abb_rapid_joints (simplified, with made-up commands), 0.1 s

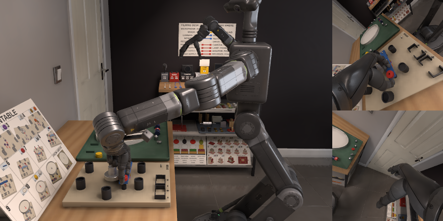R joints 79 87 -36 135 -88 95 -133, 306 -329 353, 0 0 -100, 100 0 0, 96, tips 15 -12 123, 21 106 124, 4 106 125, -13 107 122, -28 104 102. L joints 69 71 -84 35 131 -93 -118, 361 615 69, -1 0 -100, -22 98 0, 41, tips 16 -19 124, 24 -75 125, 6 -74 125, -10 -40 66, -21 -39 59. Torso joints 359. Base. Camera 40 1368 524, 23 -93 -28, -97 -24 1
T_ROB_R: MoveAbsJ [79.0,87.2,-36.0,134.7,-87.5,95.4,-133.5], v10, fine, tool0;
T_ROB_R: g_MoveTo 96.0;
T_ROB_R: Set_thumb [15.0,-12.0,123.1];
T_ROB_R: Set_index [21.1,105.6,124.2];
T_ROB_R: Set_middle [4.0,106.2,125.3];
T_ROB_R: Set_ring [-12.5,106.7,121.6];
T_ROB_R: Set_little [-28.2,104.4,102.2];
T_ROB_L: MoveAbsJ [68.8,70.5,-83.8,34.5,130.8,-93.0,-117.7], v10, fine, tool0;
T_ROB_L: g_MoveTo 40.6;
T_ROB_L: Set_thumb [15.5,-18.8,124.4];
T_ROB_L: Set_index [23.5,-74.6,125.3];
T_ROB_L: Set_middle [6.3,-74.1,124.8];
T_ROB_L: Set_ring [-10.2,-40.1,65.9];
T_ROB_L: Set_little [-21.3,-39.3,59.3];
Set_torso [359.4];
Set_base [0.0,0.0,0.0];

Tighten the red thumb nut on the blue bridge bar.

T_ROB_L: MoveAbsJ [64.9,78.5,-81.8,47.6,135.2,-79.8,-102.1], v600, fine, tool0;
T_ROB_L: g_MoveTo 40.7;
T_ROB_L: Set_thumb [15.6,-18.3,124.0];
T_ROB_L: Set_index [22.7,-74.6,125.1];
T_ROB_L: Set_middle [6.3,-74.0,124.8];
T_ROB_L: Set_ring [-10.3,-39.9,65.9];
T_ROB_L: Set_little [-20.8,-38.5,58.6];
